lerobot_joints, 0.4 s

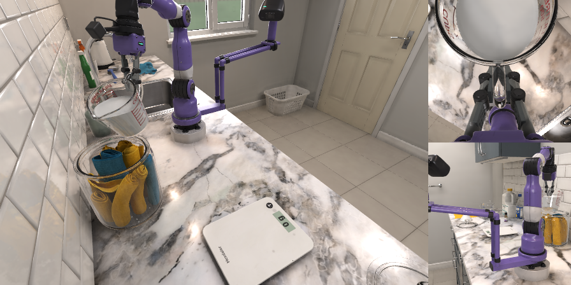R joints 47 -13 92 2 85 -1, 183 -196 311, 19 -20 -96, -73 -68 0, 8. Camera 742 -251 498, -73 37 -58, 47 88 -3
{"j1.pos": 46.6, "j2.pos": -13.2, "j3.pos": 91.8, "j4.pos": 1.6, "j5.pos": 85.4, "j6.pos": -1.3, "grip.pos": 9}

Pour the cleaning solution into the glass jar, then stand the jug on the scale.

{"j1.pos": 46.4, "j2.pos": -13.8, "j3.pos": 91.9, "j4.pos": 1.9, "j5.pos": 85.1, "j6.pos": -1.4, "grip.pos": 0}
